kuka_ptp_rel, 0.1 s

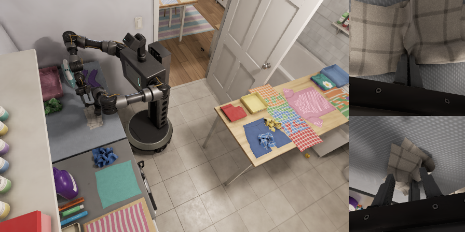R joints 108 39 -114 121 -48 0 61, 491 -153 923, 15 40 -90, -92 -29 -28, 47. L joints 102 -3 -112 104 -61 -6 160, 471 -36 856, 19 -13 -97, -57 -82 0, 2. Torso joints 679. Base. Camera 675 984 2238, -42 -38 -83, -77 64 9

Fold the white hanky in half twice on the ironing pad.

R: PTP_REL {A1 -0.73, A2 1.60, A3 0.00, A4 2.71, A5 1.46, A6 -2.84, A7 3.45}
L: GRIP(3.0)
